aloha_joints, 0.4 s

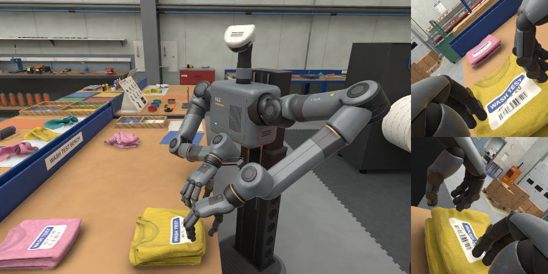R joints 37 3 -76 107 -13 -96 74, 406 187 101, 23 5 -97, 94 23 24, 37, tips 17 20 124, 26 73 125, 6 73 125, -15 73 121. L joints 18 112 -56 130 17 -1 68, 473 303 104, 16 -9 -98, -84 52 -18, 36, tips 17 -21 124, 26 -73 124, 6 -73 124, -15 -73 121. Torso joints 650. Base. Camera 810 781 606, -55 -76 -35, -81 58 1
[0.316, 1.960, -0.979, 2.263, 0.299, -0.017, 1.182, 0.38, 0.017, -0.021, 0.124, 0.026, -0.073, 0.124, 0.006, -0.073, 0.124, -0.015, -0.073, 0.121, 0.650, 0.045, -1.327, 1.872, -0.235, -1.681, 1.284, 0.38, 0.017, 0.020, 0.124, 0.026, 0.073, 0.125, 0.006, 0.073, 0.125, -0.015, 0.073, 0.121, 0.650, 0.000, 0.000, 0.000]

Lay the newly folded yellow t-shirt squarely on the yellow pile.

[-0.055, 2.074, -0.583, 2.188, 0.138, 0.126, 1.426, 0.39, 0.017, -0.020, 0.124, 0.026, -0.074, 0.124, 0.006, -0.073, 0.124, -0.015, -0.073, 0.121, 0.638, 0.075, -1.287, 1.975, -0.221, -1.758, 1.239, 0.39, 0.017, 0.020, 0.123, 0.026, 0.073, 0.125, 0.006, 0.074, 0.125, -0.015, 0.074, 0.121, 0.649, 0.000, 0.000, 0.001]
